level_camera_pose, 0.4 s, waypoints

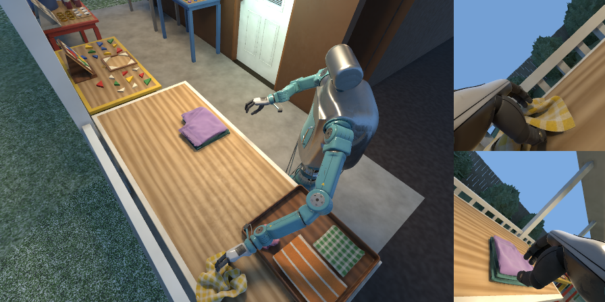R 183 983 1137, -52 85 -4, -85 -53 -6, 26, tips 15 26 124, 21 67 126, 4 67 125. L 28 1131 278, -46 84 -29, 70 54 46, 60, tips 15 -9 124, 21 -84 125, 4 -84 125. Base. Camera 1970, 3 77 64, 100 -4 0
R546746534448585496415447494026t500500500i500500500m500500500 L507783320454584471570554546060t500500500i500500500m500500500 B500500500

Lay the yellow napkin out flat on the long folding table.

R546746534448585496415447494025t500501500 L505783318454584471570555546060i500499500m500499500
